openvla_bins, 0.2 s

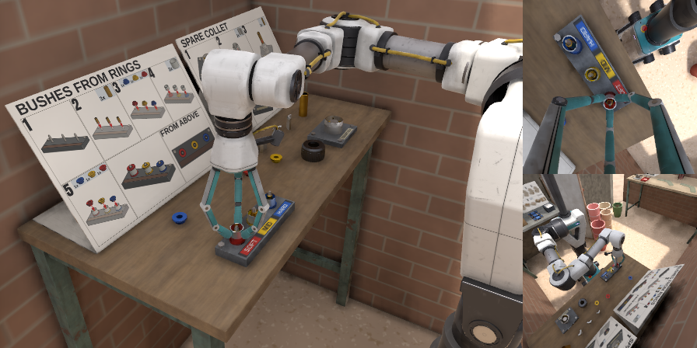R -45 102 817, 0 84 54, -3 54 -84, 21, tips 0 -17 199, 14 9 200, -15 9 200. Base. Camera 573, 0 -84 -54

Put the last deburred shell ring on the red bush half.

128 129 129 128 128 128 10 128 128 128 128 128 128 128 128 128 128 128 128
